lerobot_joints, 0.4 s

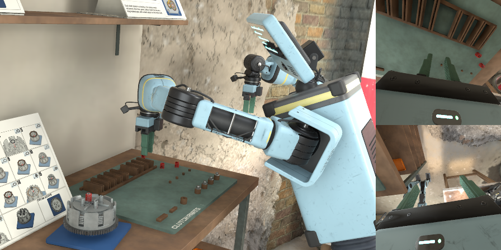R joints 139 70 -91 115 -74 105 -140, 417 -358 192, 0 0 -100, 11 -99 0, 100. L joints 134 34 -104 85 -75 87 56, 567 204 122, 0 0 -100, 12 -99 0, 30. Torso joints 408. Base. Camera -226 1566 602, 42 -88 -24, -89 -45 9
{"right_j1.pos": 139.4, "right_j2.pos": 70.0, "right_j3.pos": -91.5, "right_j4.pos": 114.9, "right_j5.pos": -73.9, "right_j6.pos": 104.6, "right_j7.pos": -139.5, "right_grip.pos": 91, "left_j1.pos": 133.7, "left_j2.pos": 34.4, "left_j3.pos": -104.1, "left_j4.pos": 85.3, "left_j5.pos": -75.5, "left_j6.pos": 87.2, "left_j7.pos": 55.8, "left_grip.pos": 28, "t1.pos": 407.6, "forward.pos": 0.0, "left.pos": 0.0, "turn_left.pos": 0.0}

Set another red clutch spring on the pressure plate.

{"right_j1.pos": 139.4, "right_j2.pos": 70.1, "right_j3.pos": -91.5, "right_j4.pos": 114.9, "right_j5.pos": -73.9, "right_j6.pos": 104.6, "right_j7.pos": -139.5, "right_grip.pos": 91, "left_j1.pos": 131.0, "left_j2.pos": 22.5, "left_j3.pos": -102.7, "left_j4.pos": 78.4, "left_j5.pos": -75.7, "left_j6.pos": 85.6, "left_j7.pos": 61.3, "left_grip.pos": 28, "t1.pos": 407.6, "forward.pos": 0.0, "left.pos": 0.0, "turn_left.pos": 0.0}
